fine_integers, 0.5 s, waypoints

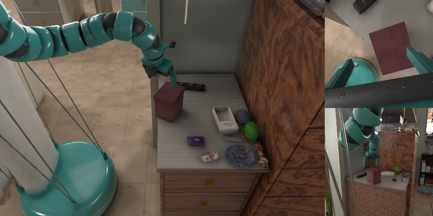R 560 45 832, 18 26 -95, 82 -57 0, 110. Camera 566 -733 1406, -1 73 -69, 100 0 -1
55955,4505,83212,-26248,-13738,-4211,11000

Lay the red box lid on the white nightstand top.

57474,691,82911,-25218,-14861,-4491,11000
